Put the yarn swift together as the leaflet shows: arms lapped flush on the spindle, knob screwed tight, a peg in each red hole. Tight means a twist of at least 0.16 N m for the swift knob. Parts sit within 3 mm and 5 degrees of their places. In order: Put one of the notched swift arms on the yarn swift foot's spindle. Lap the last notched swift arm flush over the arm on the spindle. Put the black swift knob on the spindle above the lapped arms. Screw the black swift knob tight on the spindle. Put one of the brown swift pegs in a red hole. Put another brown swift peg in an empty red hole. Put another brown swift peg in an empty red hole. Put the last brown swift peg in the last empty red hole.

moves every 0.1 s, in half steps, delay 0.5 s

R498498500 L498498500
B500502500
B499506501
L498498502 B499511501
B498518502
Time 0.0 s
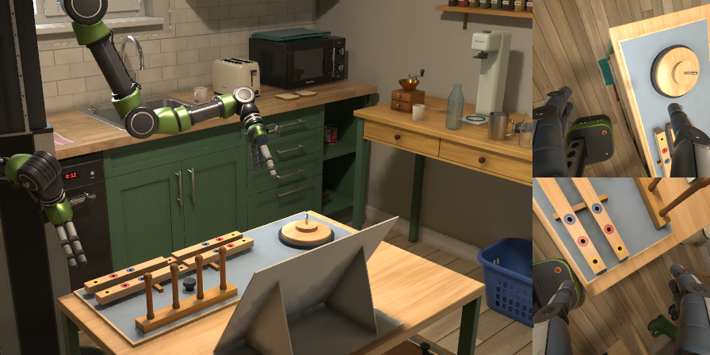C519 R386673603535592483527473408126t500425646i512574647m488574647e301621645 L500666740523597490531483407126t500575645i512426647m488426647e402621729

B497524503
B496530504
B496535504
B495540505
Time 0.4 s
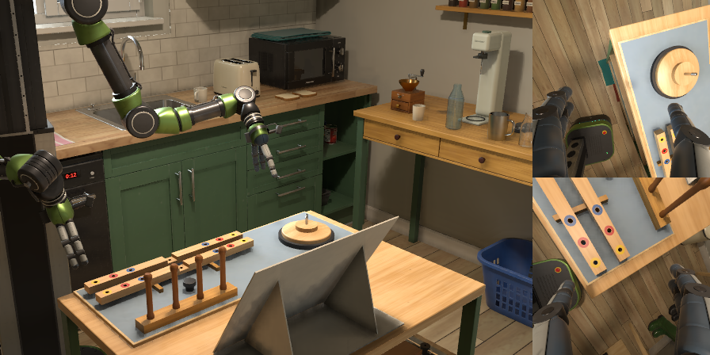C519 R387673603535592483527473408126t500425646i512574647m488574647e302621646 L501665741523597490531483407126t500575645i512426647m488426647e403621729

R498500502 B494545505
B494549506
B493553506
B493556507
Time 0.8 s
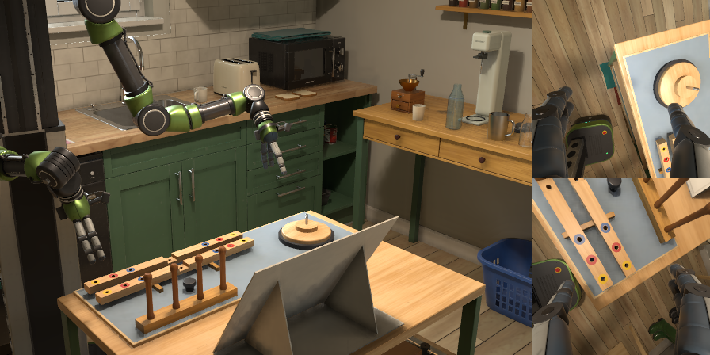C519 R397673610535592484528473408126t500425646i512574647m488574647e310621651 L509665749523597490532483407126t500575645i512426647m488426647e410621735

B492559507
B492561507
B492563507
B492565508
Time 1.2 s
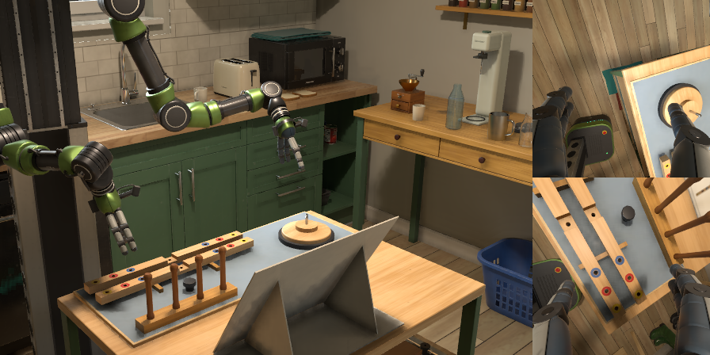C519 R414673622535592484529473408126t500425646i512574647m488574647e325621661 L524665763523597490533483407126t500575645i512426647m488426647e425621747

L496498500 B492566508
B492565508
B492564508
B492563508
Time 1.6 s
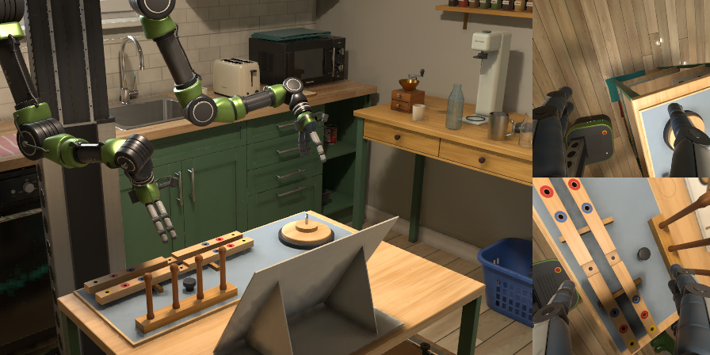C519 R436673639535592485531473409126t500425646i512574647m488574647e346621675 L543666781523597491535483408126t500575645i512426647m488426647e444621763

B492562507
B493560507
B493557507
B493553506
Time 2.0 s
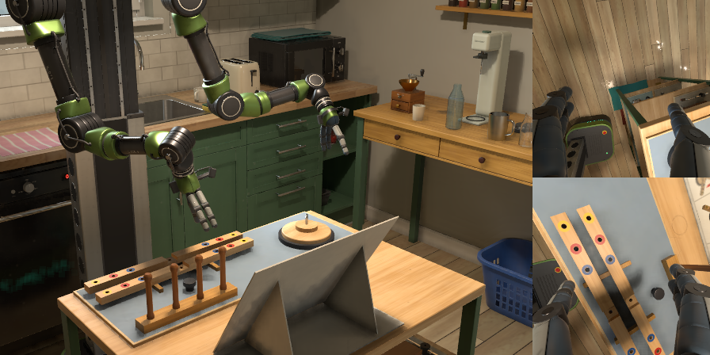C519 R460673657535592486533473410126t500425646i512574647m488574647e369621692 L564666802523597491537483409126t500575645i512426647m488426647e465621781

B493549506
B494545505
B495541505
B496536504
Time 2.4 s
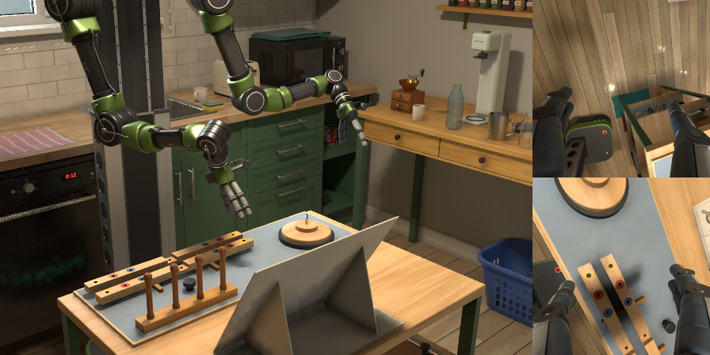C519 R482673675536592486535473410126t500425646i512574647m488574647e390621708 L583666822524597492539483410126t500575645i512426647m488426647e484621799

B496530504
B497525503
B498519502
B499513501
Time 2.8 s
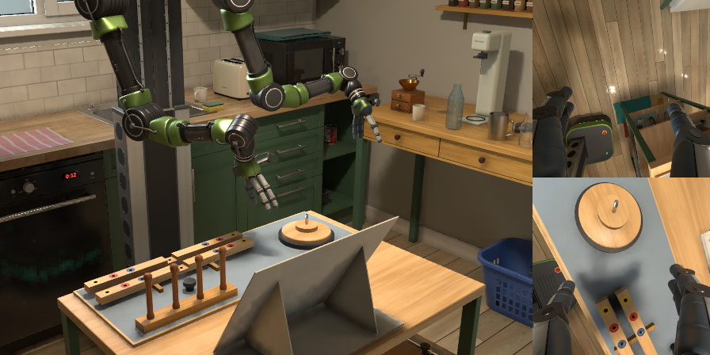C519 R499673689536592487537473411126t500425646i512574647m488574647e407621721 L597666838524597492541483410126t500575645i512426647m488426647e499621814

B499506501
hold
hold
hold
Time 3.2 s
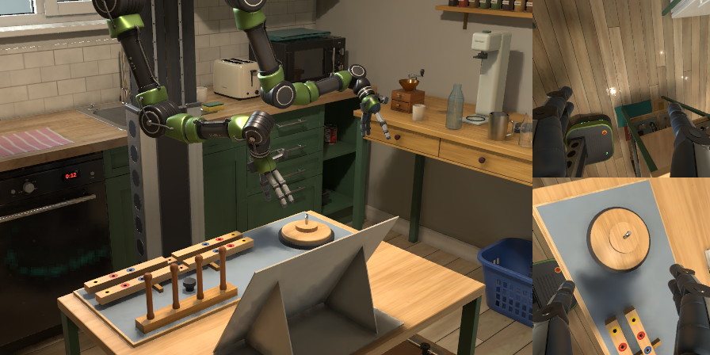C519 R509673698536592487538473411126t500425646i512574647m488574647e418621729 L606666848524597492542483411126t500575645i512426647m488426647e509621824

hold
hold
R486492494498508500500t500505500i500495500m500495500 L502498484506510494500t500495500i500505500m500505500
R466484481496518500500t500512500i500488500m500488500 L503494460514522488500t500488500i500512500m500512500
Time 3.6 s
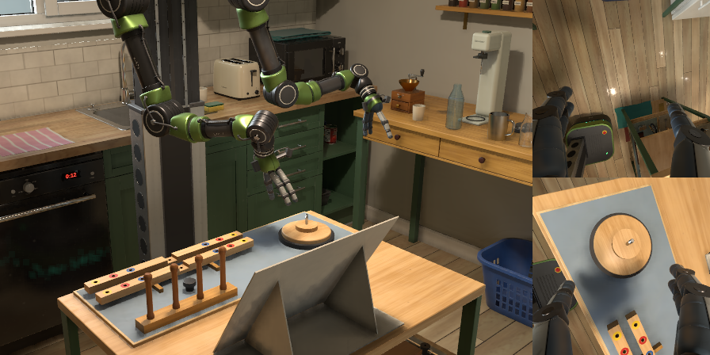C519 R511673699536592487538473411126t500425646i512574647m488574647e421621732 L607666850524597492542483411126t500575645i512426647m488426647e511621826

R435472459492536500500i500489500m500489500 L507490418528542478500t500488500i500512500m500512500
R411462444490552500500t500511499i500490499m500490499 L510484386537560467500t500489500i500511500m500511500
R395454432488564500500t500511499i500490499m500490499 L512482362545572461500t500489500i500511500m500511500
R387450428488570500500t500511500i500489500m500489500 L511482350547578457500t500489500i500511500m500511500
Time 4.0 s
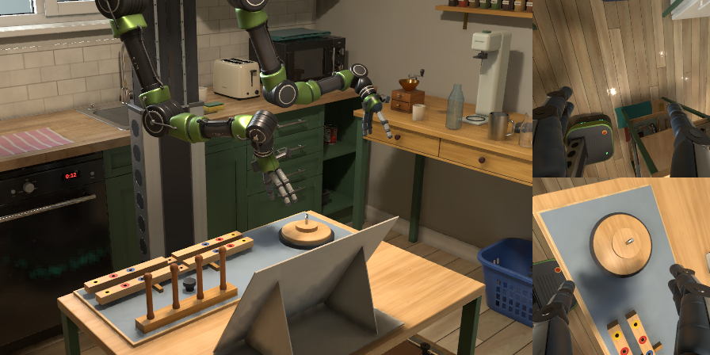C519 R511673699536592487538473411126t500425646i512573647m488573647e421621732 L607666850524597492542483411126t500575645i512426647m488426647e512621826

R385448426486572498500t500512500i500488500m500488500 L505482346543578457500t500489500i500511500m500511500
R385448426486572498500t500513500i500487500m500487500 L499480346539578457500t500489500i500511500m500511500
R385448426488572498500t500512500i500488500m500488500 L493478346537576459500t500489500i500511500m500511500
R383448424490572496500t500512500i500488500m500488500 L489476346535574459500t500489500i500512500m500511500
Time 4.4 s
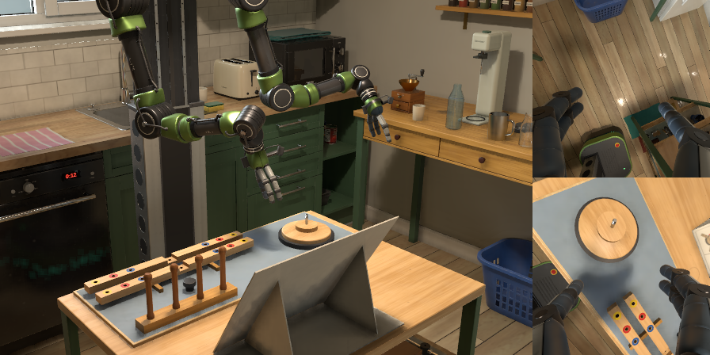C519 R501668693532592476518469407102t500440646i512559647m488559647e414623734 L610664836536593500517494402103t500561646i512441647m488441647e508623821

R383448422490574496500t500504500i500497500m500497500 L483476346533572459500t500489500i500511500m500511500
R385448422490574494500t500514498i500489499m500489499 L477476348529570459500t500492499i500506499m500506499
R385448422490574494500t500501500i500499500m500499500 L467478351527568462500t500498500i500503500m500502500
R385448422490572492500t500513498i500490499m500490499 L461476353525568464500t500493498i500506499m500505499
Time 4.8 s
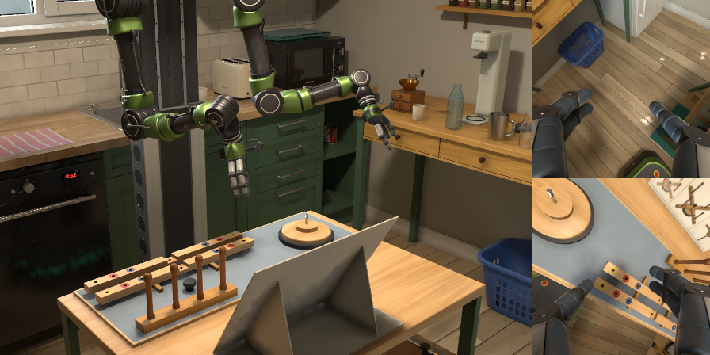C519 R482660680519589459480463409073t500455645i512544646m488544646e403626738 L611661811558582502475520405075t500547646i512454647m488454647e500625813

R385448422490572490500t500498501i500499501m500499501 L457478355523568464500t500484496i500513498m500513498
R383448422492572490500 L455478355523566464500t500496500i500502500m500503500
R385448422492572488500i500502500m500502500 L451480357521566466500t500505502i500496501m500497501
R385448420492572488500i500501500m500501500 L445478359521564466500t500509502
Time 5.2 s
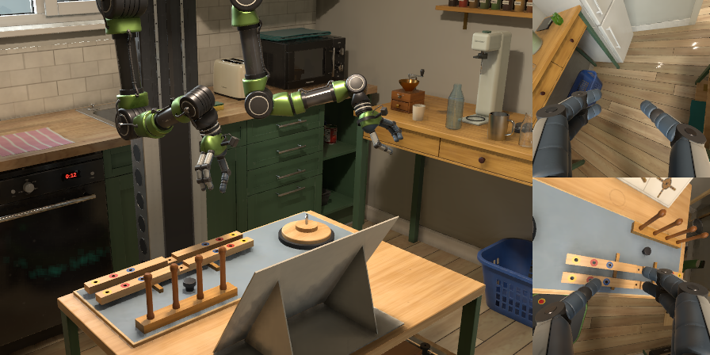C519 R462651666503587450444460427050t500467645i512534646m488534646e397627741 L609657785574567489448546429053t500535645i512466646m488465646e493626809

R385448420490570486500 L438480363519564466500
R383446420490570486500 L430480365519564466500
R383446422490570484500 L424482367517564466500t500501500
R383446420488570482500 L422482369517564466500
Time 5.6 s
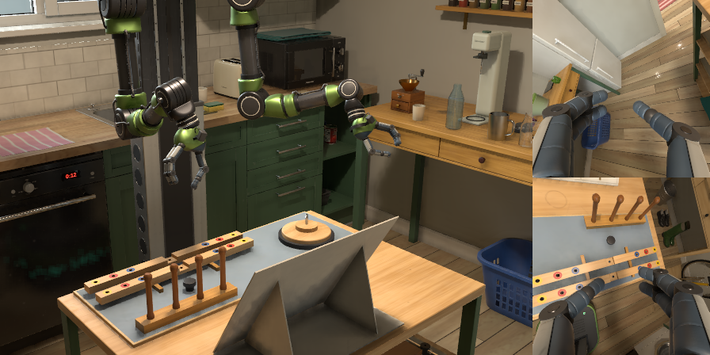C519 R443643653486585449418461458048t500467645i512532647m488532647e396627741 L603654760578554469438567459037t500526644i512472646m488472646e489627808

R385448420488570482500 L420482371517564466500
R385448420486568480500 L418482373517562466500
R385446422486566480500 L412484378517562466500
R383446422484566478500 L404486382515562466500
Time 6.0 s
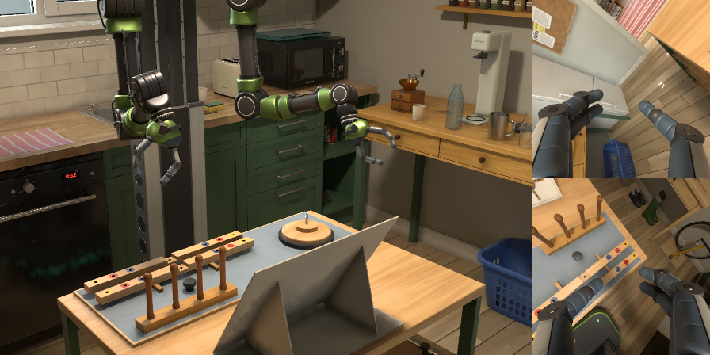C519 R424634640473584453405468496050t500466646i512533647m488533647e396626736 L593650736572544447443582491049t500534645i512467647m488467647e487627807

R385448424484564478500 L398488388515564466500
R391450428484560480500 L394488392513564466500
R409458442486548484500 L394488392513562466500
R435468457488536488500 L392488394513562464500
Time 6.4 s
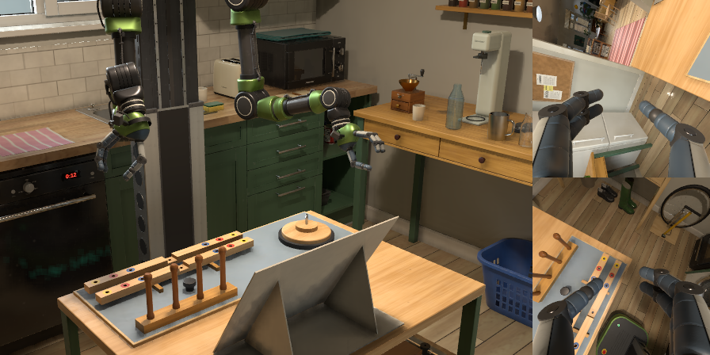C519 R404626626465585460409479536050t500466646i512533647m488533647e396624726 L579647714558538427462591517050t500534645i512467647m488467647e488627806

R464482477 L390490398513562464500
R484490490496510498500 L386490402513564464500
L380492410513566464500
L374492414511566462500
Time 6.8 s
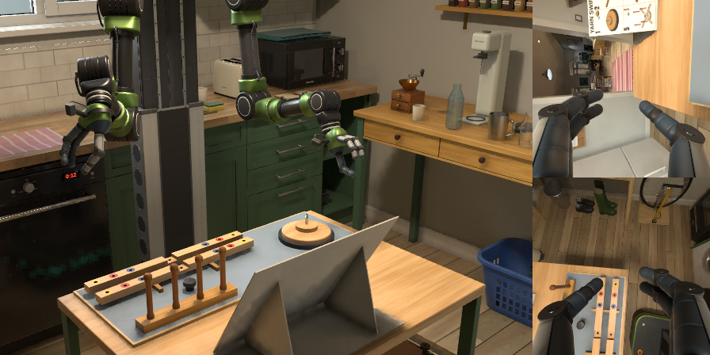C519 R386618614462586466426494567050t500466646i512533647m488533647e393621715 L562645695536535414490593534050t500534645i512467647m488467647e489626802

L370494416511566460500
L369494418511566460500
R500498504 L367494420511566460500
L365494424511566460500
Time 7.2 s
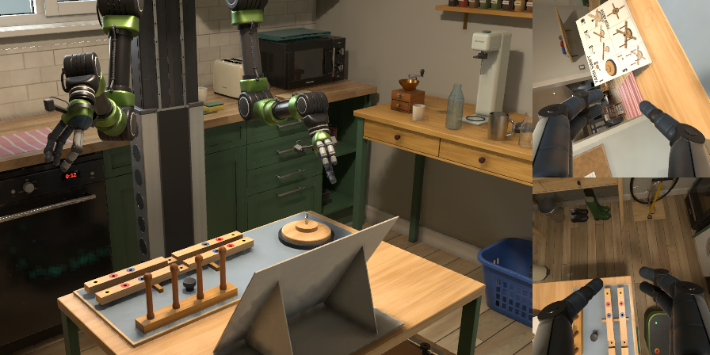C519 R379615609462587468435500576050t500466646i512533647m488533647e391619709 L543644677511538408523589539050t500534645i512467647m488467647e491626796

L363494430509568458500
L361494438509570456500
L357496445509570454500
L355496447507572452500
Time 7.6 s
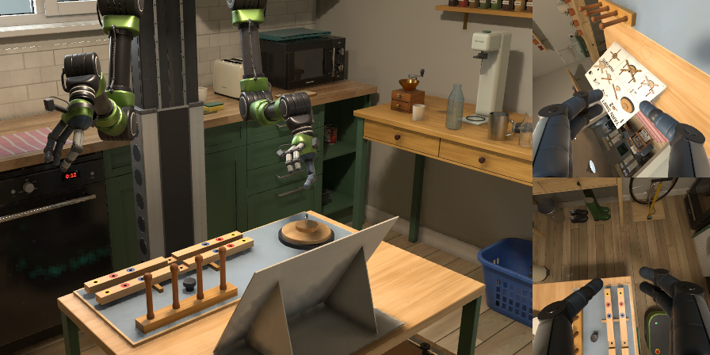C519 R379615609462586468435500576050t500466646i512533647m488533647e391619709 L521643662486544412556577530050t500534645i512467647m488467647e491624788

L353496449507572452500
L353494451505572450500
L351494455503574448500
L349492461503576444500
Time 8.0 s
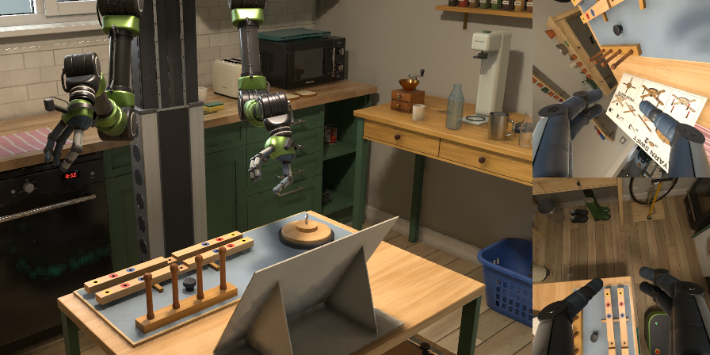C519 R379615609462586468435500576050t500466646i512533647m488533647e391619709 L498643651466556424580559507050t500534645i512467647m488467647e489621777

L349492467501576444500
L355492471501572446500
L382494478499558456500
L414494486499544468500
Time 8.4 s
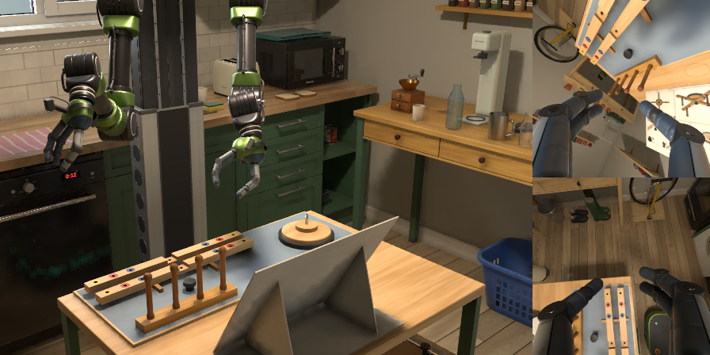C519 R379615609462586468435500576050t500466646i512533647m488533647e391619709 L473643642456570444590535473050t500534645i512467647m488467647e483616765

L452496493500524482500
L480496498500512492500
hold
hold
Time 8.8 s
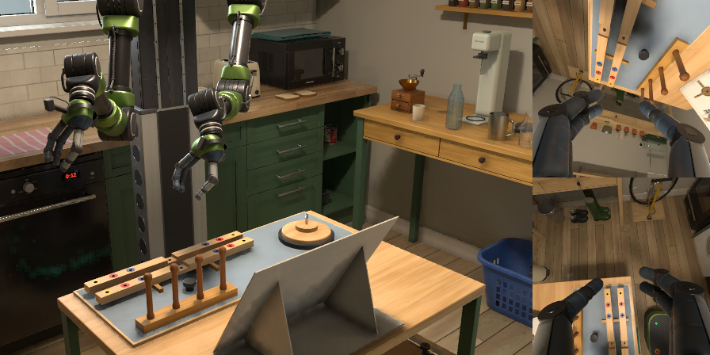C519 R379615609462586468435500576050t500466646i512533647m488533647e391619710 L448643636460584463577508437050t500534645i512467647m488467647e474608754

hold
hold
hold
L500498504
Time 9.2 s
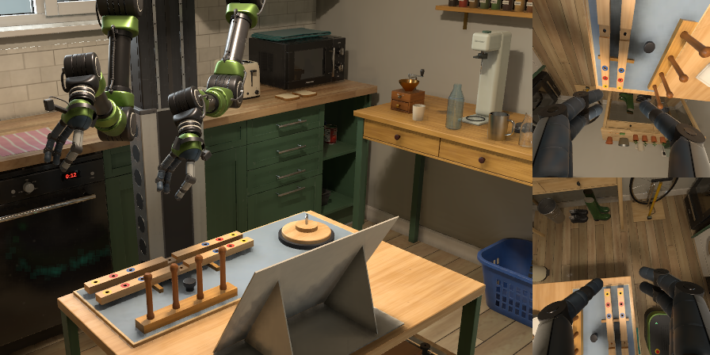C519 R379615609462586468435500576050t500466646i512533647m488533647e391619710 L440643634465588469567500426050t500534645i512467647m488467647e468603749

R500496506 L500496506
hold
hold
hold
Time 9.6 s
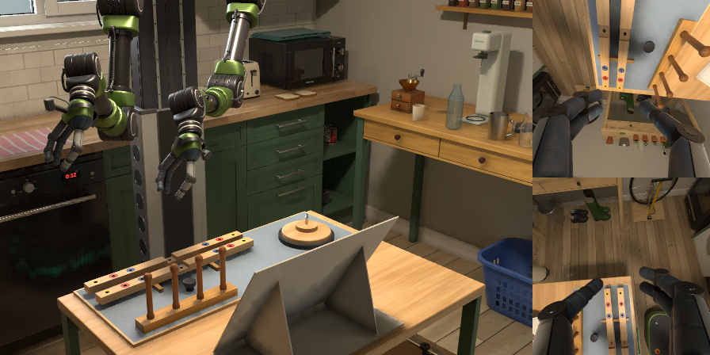C519 R379615609462586468435500576050t500466646i512533647m488533647e391619710 L440643634465588469567500426050t500534645i512467647m488467647e468603749

L500498504
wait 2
R502500504 L502500504
R502508504e500510498 L502510504e500510498
R502522504e500524496 L502522504e500522498
R500536504e500540496 L500538504e500538498
R500550502e500550498 L500550502e500548498
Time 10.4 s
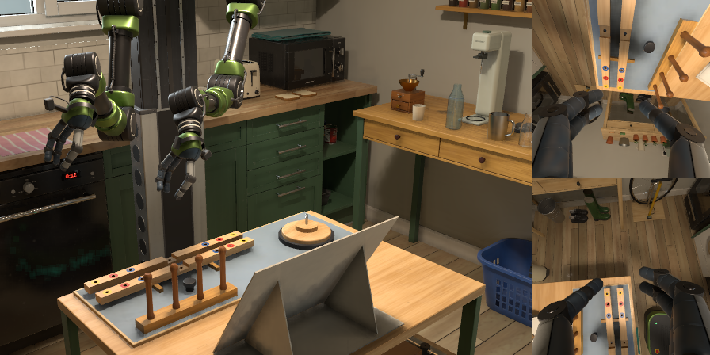C519 R379614609462586468435500576050t500466646i512533647m488533647e391619710 L440642635465588469567500426050t500534645i512467647m488467647e468604749

R500562502e500556502 L500562502e500554498
R500564502e500558504 L500564502e500556498
R500564504e500558504 L500564504e500556498
R500558504e500556500 L500558504e500554498
R500554504e500556500 L500556504e500554498
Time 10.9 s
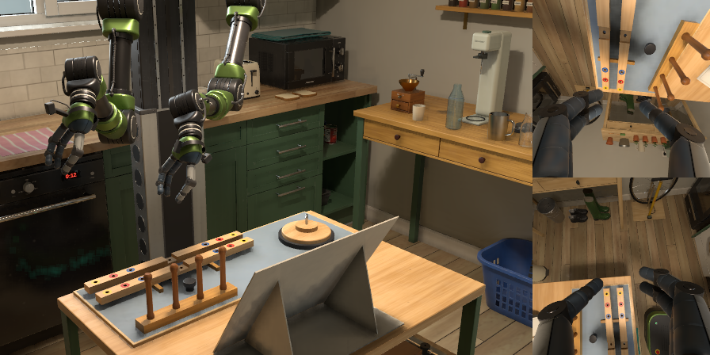C519 R379618610462586468435500576050t500466646i512533647m488533647e391622710 L440646635465588469567500426050t500534645i512467647m488467647e468607749

R500552504e500554498 L500552504e500554498
R500550504e500554496 L500550502e500552498
R500552504e500554498 L502552502e500552498
R502552504e500554498 L502552502e500552498
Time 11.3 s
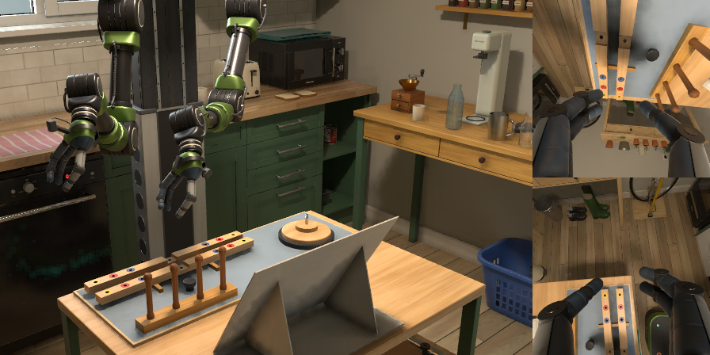C519 R379628609462586468435500576050t500466646i512533647m488533647e391632710 L440656635465588469567500426050t500534645i512467647m488467647e468616749

R502552502e500554496 L502552504e500552498
R502550502e500554496 L500550504e500554498
R500550502e500554496 L500552504e500554498
R500552504e500554498 L500552502e500554498
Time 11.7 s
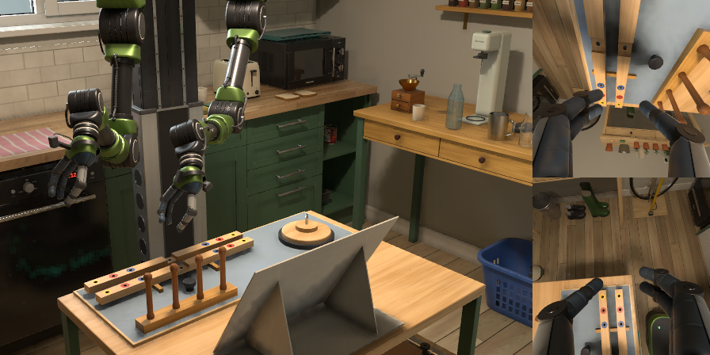C519 R379638610462586468435500576050t500466646i512533647m488533647e391641711 L440666635465588469567500426050t500534645i512467647m488467647e468625749

R500550504e500554496 L500550502e500552498
R500542504e500552492 L500542502e500552496
R500528504e500540490 L500528504e500540496
R500514502 L500514504
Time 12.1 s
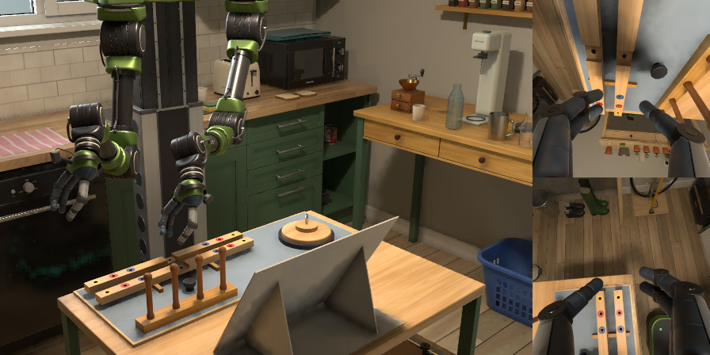C519 R379647609462586468435500576050t500466646i512533647m488533647e391650711 L440675635465588469567500426050t500534645i512467647m488467647e468634749

hold
hold
hold
hold
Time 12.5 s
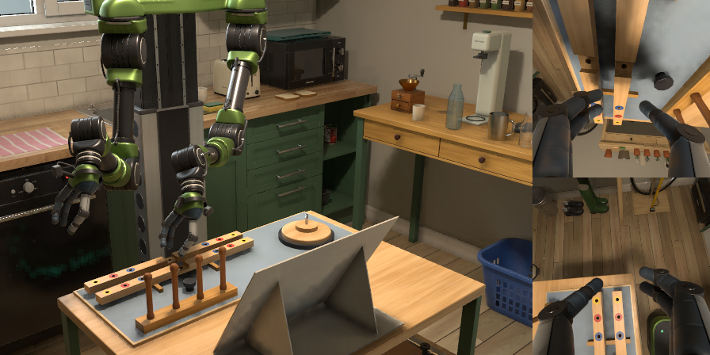C519 R379655610462586468435500576050t500466646i512533647m488533647e391659710 L440683635465588469567500426050t500534645i512467647m488467647e468644749

hold
hold
L498504496504500494500t500496500i500504500m500504500
L492510492510500488500t500495500i500505500m500505500
L486518484518500480500t500499500i500501500m500501500
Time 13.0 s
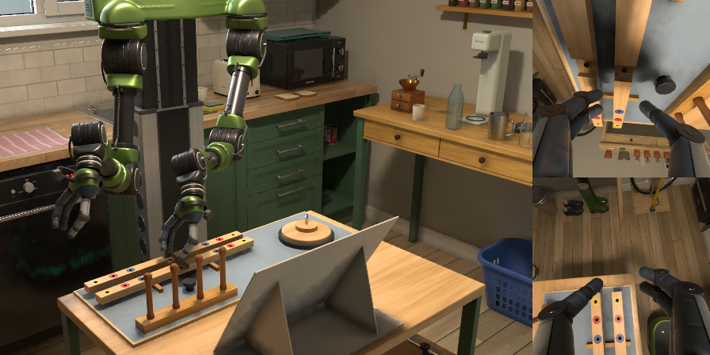C519 R379657610462586468435500576050t500466646i512533647m488533647e391662709 L440685635465588469567500426050t500534645i512467647m488467647e468647749

L482526482520498478500t500493499i500506499m500506499
L484532482516498480500t500499500i500501500m500501500
L486538488510498488500t500493499i500505499m500505499
L490538492504500494500t500501500i500500501m500500501
L494532496i500500501m500499500
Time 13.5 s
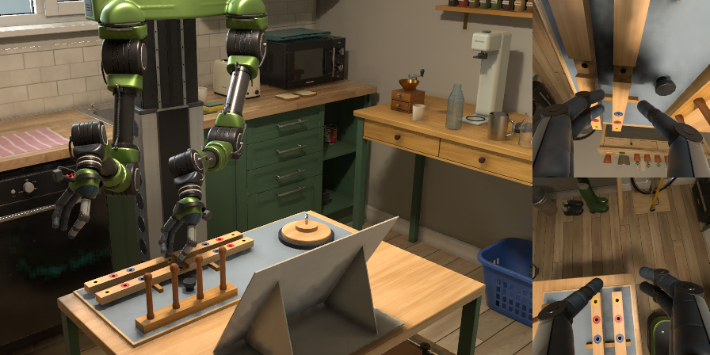C519 R379657610462586468435500576050t500466646i512533647m488533647e391662709 L439687634468591472567500426043t500530645i512470647m488470647e467645748

L496524498i500499500m500499500
L498518502
R500498504
hold
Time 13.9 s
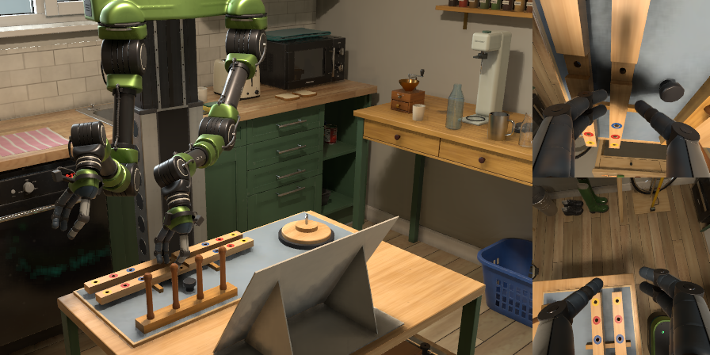C519 R379658609462586468435500576050t500466646i512533647m488533647e391662709 L437693631478595480567500426036t500526645i512473646m488473646e462635739

L500502504
Li500498500
Li500497501
hold
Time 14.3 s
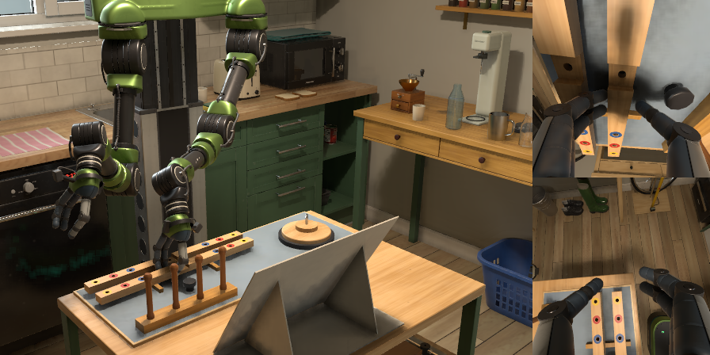C519 R379657609462586468435500576050t500466646i512533647m488533647e391662710 L436697630478596480567500426038t500528645i512474646m488473646e461632737

Lt500496500i500498500m500505500
Li500499500
hold
Lt500496500m500499500
Lt500496501
hold
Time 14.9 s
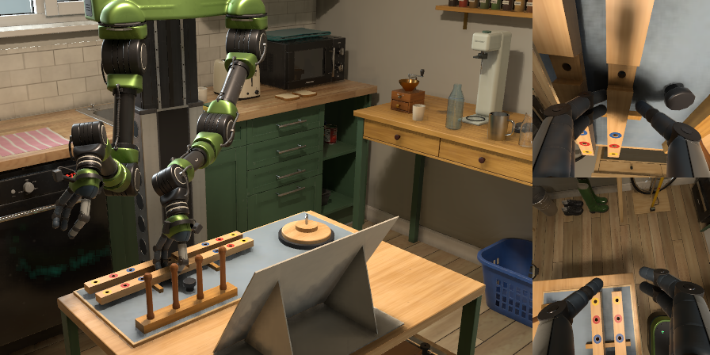C519 R379657610462586468435500576050t500466646i512533647m488533647e391662710 L436697630478596480567500426038t500528645i512474646m488473646e461631736

Lt500496500
Lt500494500
L500498506t500499500i500499501m500501500
L500494506t500488495i500508498m500509497
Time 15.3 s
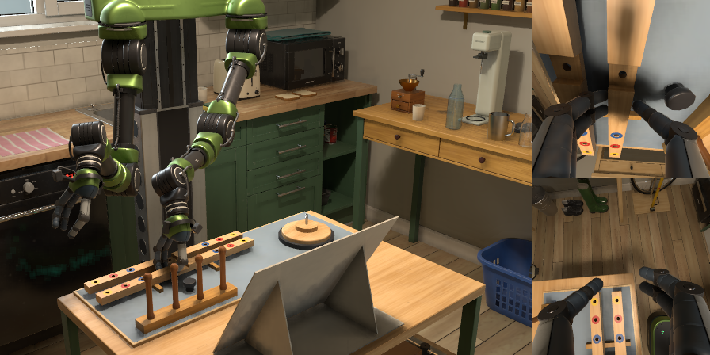C519 R379657610462586468435500576050t500466646i512533647m488533647e391662710 L436697630478596480567500426032t500524645i512475646m488476647e461631736

L500482506t500478489i500518495m500519494
L500466504t500470483i500524491m500524491
L500446502t500472485m500524491
L500432502t500478489i500520493m500521493
L500430504t500482492i500518494m500518495
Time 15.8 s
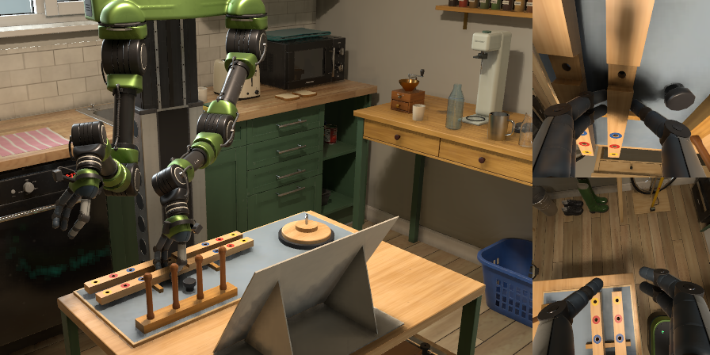C519 R379657610462586468435500576050t500466646i512533647m488533647e391662710 L436697630478596480567500426028t500520646i512475646m488474647e461631736

L500438504t500481491i500519493m500519494
L500456504t500478489i500521492m500522493
Lt500475487i500524491m500524492
Lt500473486i500525490m500525491
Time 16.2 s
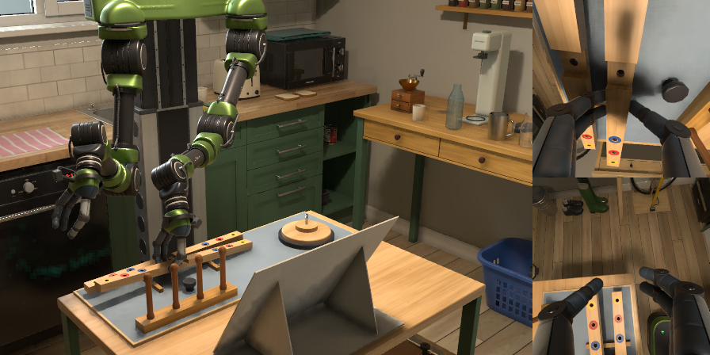C519 R379657610462586468435500576050t500466646i512533647m488533647e391662710 L436692630478595480567499426024t500516644i512475646m488475646e461632737

hold
L502496504
hold
R502498504 L504496506
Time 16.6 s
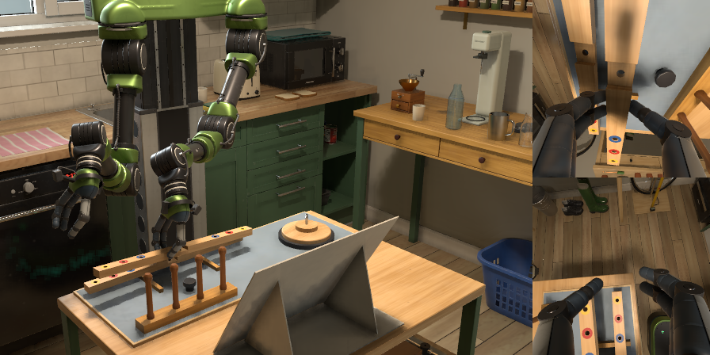C519 R379657610462586468435500576050t500466646i512533647m488533647e391662710 L436683630478595479567499426024t500516644i512476646m488476646e461633738

R512502512 L512490512502500500500
R526508522 L528484523504502498500
R549520537 L553472541506502498500
R571528553 L577464559506504498500
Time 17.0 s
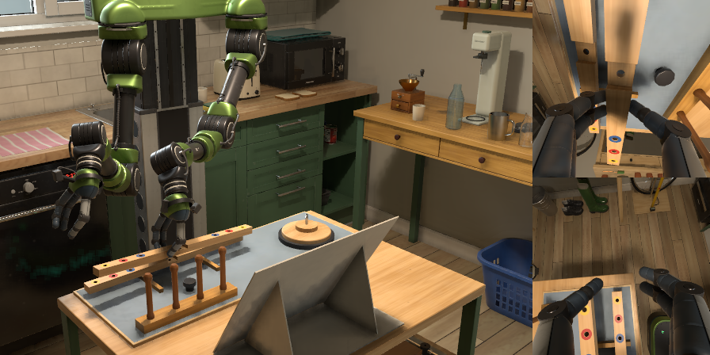C519 R379658610462586468435500576050t500466646i512533647m488533647e391662710 L436682630478595480567500426024t500516644i512476646m488476646e461633738

R589538566 L593464574506504498500t500474487
R597540572 L603470582506504500500
R599542574 L610482586506502500500
R599544574 L614490588
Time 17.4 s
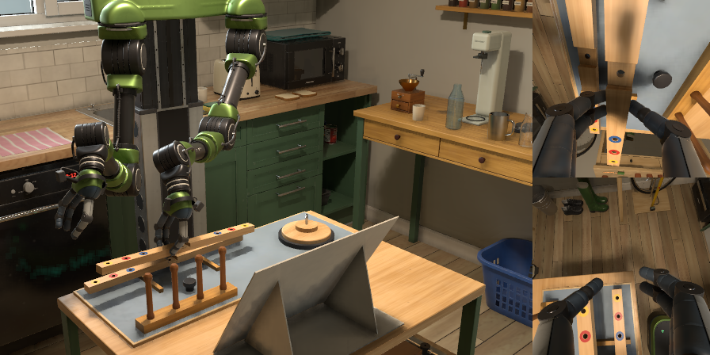C519 R381659611462586468435500576050t500466646i512533647m488533647e391663711 L438681632479596481567500426024t500516644i512476646m488476646e462634739

R599546574500500498500 L614496588504500498500
R599546574 L614498588504502498500
R597544574 L614498588
R593544570 L614498590
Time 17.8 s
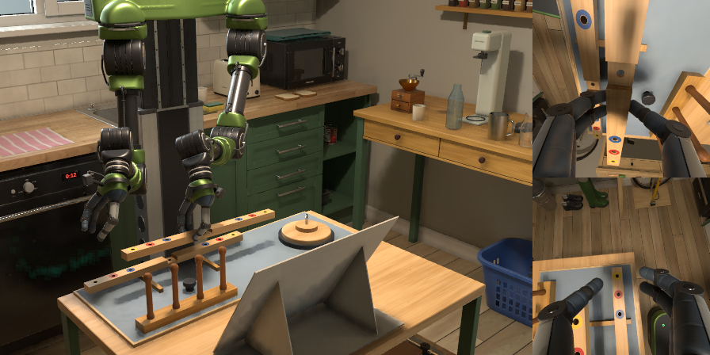C519 R395665621461586467435500576050t500466646i512533647m488533647e395666721 L453676643479596484566502425024t500516644i512476646m488476646e469644746

R583542563 L614498590504502500500
R569542553 L614498590
R557540543 L614498588504502498500
R547536535 L612498588504500498500
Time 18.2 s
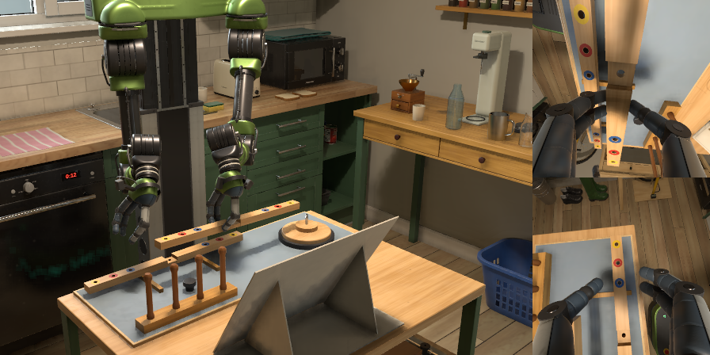C519 R412672633462586467435500576050t500466646i512533647m488533647e396669733 L472675657479597486565503424024t500516644i512476646m488476646e478654757

R534528527 L612498586504500498500
R522520520 L610500584
R512510512 L597504576
L583508565
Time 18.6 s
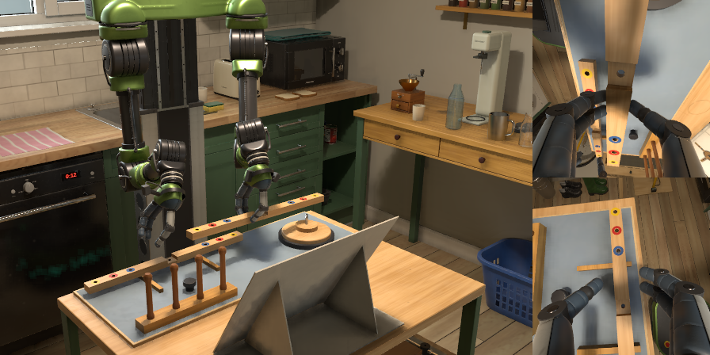C519 R425680643462586467435500576050t500466646i512533647m488533647e396670741 L491675672479597487564504424024t500516644i512476646m488476646e485660768

L557514547502502500500
L537516529t500475488i500526489
L516516516
L506512508502500498500
